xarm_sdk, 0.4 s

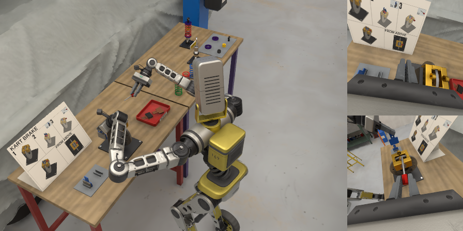R 573 28 278, -6 83 -56, 100 7 0, 16. L 517 331 260, 72 16 -67, 22 -98 0, 4. Base. Camera -709 1066 1597, 50 -54 -68, -74 -67 -2
right.set_servo_cartesian([572.8, 28.2, 277.5, 180.0, -55.9, 94.3])
right.set_gripper_position(126)
left.set_servo_cartesian([517.1, 330.6, 259.9, -179.9, -47.7, 12.4])
left.set_gripper_position(29)
base.move(0.0, 0.0, 0.0)

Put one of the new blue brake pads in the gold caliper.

right.set_servo_cartesian([572.8, 28.0, 277.7, 180.0, -56.0, 94.3])
right.set_gripper_position(2)
left.set_servo_cartesian([541.4, 245.4, 305.3, -180.0, -47.9, 12.4])
left.set_gripper_position(0)
